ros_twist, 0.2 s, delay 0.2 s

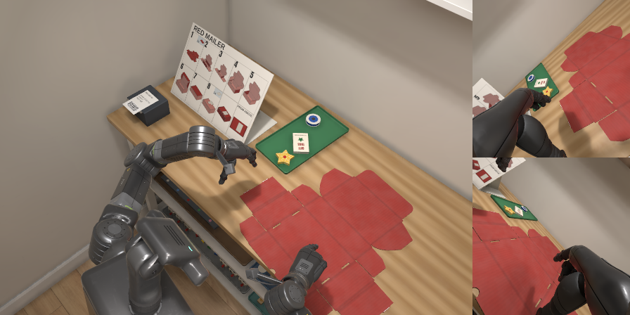R 471 -73 915, 37 9 -92, 84 39 37, 72, tips 15 -12 123, 15 105 124, 6 44 74, -10 41 66, -21 39 60. L 475 256 988, 0 0 -100, -100 0 0, 96, tips 15 12 123, 21 -106 124, 4 -106 125, -13 -107 122, -28 -104 102. Base. Camera 15 -392 2045, 36 51 -78, 81 -58 -1

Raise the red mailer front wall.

right_twist: {linear: {x: -0.051, y: -0.029, z: -0.034}, angular: {x: 0.02, y: 0.24, z: -0.20}}
right_gripper: {position: 0.072}
right_thumb: {thumb_x: 0.000, thumb_y: 0.000, thumb_z: 0.000}
right_index: {index_x: 0.000, index_y: 0.000, index_z: 0.000}
right_middle: {middle_x: 0.000, middle_y: 0.000, middle_z: 0.000}
right_ring: {ring_x: 0.000, ring_y: 0.000, ring_z: 0.000}
right_little: {little_x: 0.000, little_y: 0.000, little_z: 0.000}
left_twist: {linear: {x: 0.000, y: 0.000, z: 0.000}, angular: {x: 0.00, y: 0.00, z: 0.00}}
left_gripper: {position: 0.096}
left_thumb: {thumb_x: 0.000, thumb_y: 0.000, thumb_z: 0.000}
left_index: {index_x: 0.000, index_y: 0.000, index_z: 0.000}
left_middle: {middle_x: 0.000, middle_y: 0.000, middle_z: 0.000}
left_ring: {ring_x: 0.000, ring_y: 0.000, ring_z: 0.000}
left_little: {little_x: 0.000, little_y: 0.000, little_z: 0.000}
cmd_vel: {linear: {x: 0.000, y: 0.000}, angular: {z: 0.00}}
